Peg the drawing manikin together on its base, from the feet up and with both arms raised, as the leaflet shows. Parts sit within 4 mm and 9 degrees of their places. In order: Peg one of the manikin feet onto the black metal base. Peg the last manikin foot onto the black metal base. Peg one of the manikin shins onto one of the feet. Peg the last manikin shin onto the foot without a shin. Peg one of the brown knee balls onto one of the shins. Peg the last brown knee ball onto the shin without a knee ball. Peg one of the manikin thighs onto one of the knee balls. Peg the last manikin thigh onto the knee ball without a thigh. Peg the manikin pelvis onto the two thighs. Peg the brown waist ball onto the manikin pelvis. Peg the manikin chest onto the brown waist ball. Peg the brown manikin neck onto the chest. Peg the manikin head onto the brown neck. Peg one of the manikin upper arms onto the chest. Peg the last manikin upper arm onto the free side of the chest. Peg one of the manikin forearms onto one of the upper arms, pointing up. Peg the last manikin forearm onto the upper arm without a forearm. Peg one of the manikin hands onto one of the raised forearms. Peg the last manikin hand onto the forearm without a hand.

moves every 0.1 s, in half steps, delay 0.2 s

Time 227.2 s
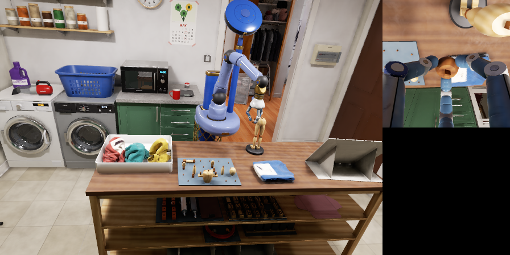C527 R619647587500600499590500456030t500478646i520512646m480512646e578563655

R548460543502480500500
R540480534502484500500
R527510522
R514536512500496498500
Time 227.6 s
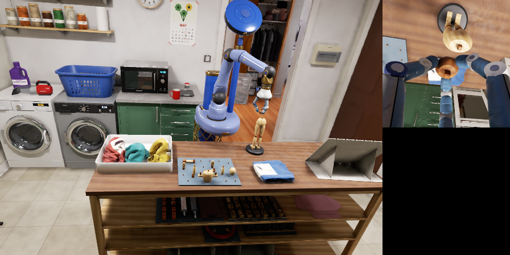C527 R631636598500600499596499472030t500478646i520512646m480512646e579562661

R507538505
R502528500
R500514498
hold
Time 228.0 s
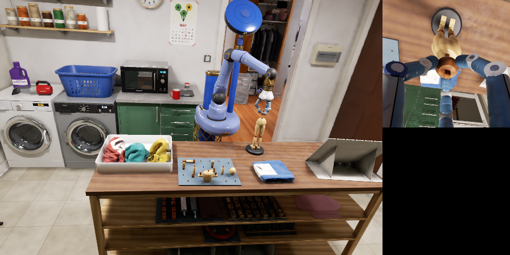C527 R635641602501600499597499476030t500478646i520512646m480512646e580562660

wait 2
R500500500
R500502500
R500506500
R500508500
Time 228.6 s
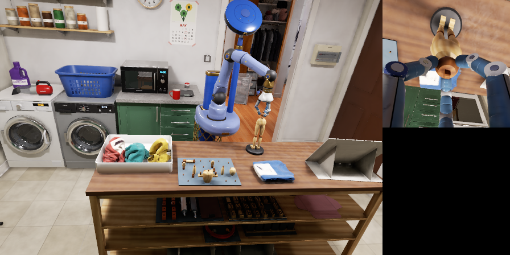C527 R635643601501600499597499476030t500478646i520512646m480512646e580562660

R500508502
R498510502
R498512500
R498510500
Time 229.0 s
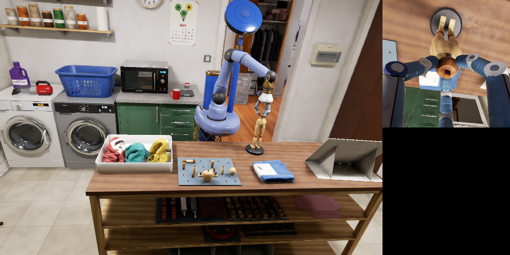C527 R635645602501600499597499476030t500478646i520512646m480512646e580562660

R500504500
R500500500
hold
hold
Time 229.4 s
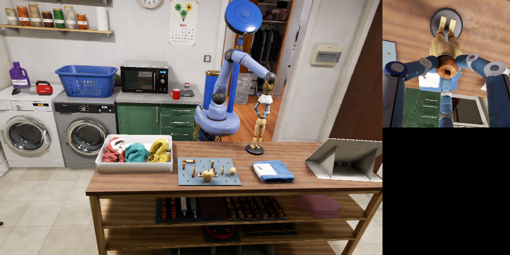C527 R635647602501600499597499476030t500478646i520512646m480512646e580562659

R500504500
R498506500t500504498i494497497m507496497
R498504500t500501499i498499499m502499499
Rt500499500i501500500m499500500
Rt500499500i501501500m499501500
